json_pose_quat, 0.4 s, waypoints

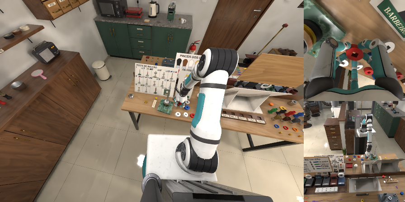R 531 -52 54, 1 0 -100, -46 -89 0, 40, tips 0 -29 145, 26 -8 144, 17 22 144, -16 22 144, -27 -9 145. Base. Camera 13 189 888, 54 2 -84, 3 -100 0
{"arm": {"position": [0.531, -0.052, 0.054], "rotation": [0.000, -0.972, 0.236, -0.003], "gripper": 0.040, "thumb": [0.000, -0.029, 0.145], "index": [0.026, -0.008, 0.144], "middle": [0.017, 0.022, 0.144], "ring": [-0.016, 0.022, 0.144], "little": [-0.027, -0.009, 0.145]}, "base": [0.000, 0.000, 0.000]}

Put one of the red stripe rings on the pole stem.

{"arm": {"position": [0.565, -0.039, 0.066], "rotation": [0.003, -1.000, 0.017, -0.001], "gripper": 0.025, "thumb": [0.000, -0.021, 0.141], "index": [0.014, -0.003, 0.138], "middle": [0.009, 0.012, 0.140], "ring": [-0.008, 0.013, 0.138], "little": [-0.013, -0.004, 0.139]}}
